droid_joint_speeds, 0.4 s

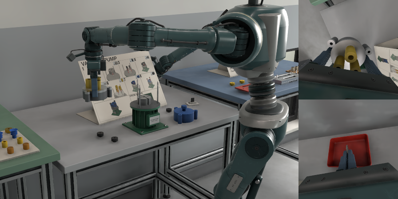R joints 74 42 -115 51 -129 20 74, 668 -449 40, 68 -18 -71, -34 -94 -9, 3. L joints 98 42 -104 76 -82 83 63, 553 281 221, 0 0 -100, 50 -86 0, 93. Torso joints 460. Base. Camera -211 1540 655, 37 -87 -31, -92 -39 0

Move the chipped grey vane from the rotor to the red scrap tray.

[-0.08, -0.07, 0.01, -0.13, 0.03, -0.07, -0.02, 0.88, 0.00, 0.00, 0.00, 0.00, 0.00, 0.00, 0.00, 0.25, 0.000, 0.000, 0.000, 0.000]
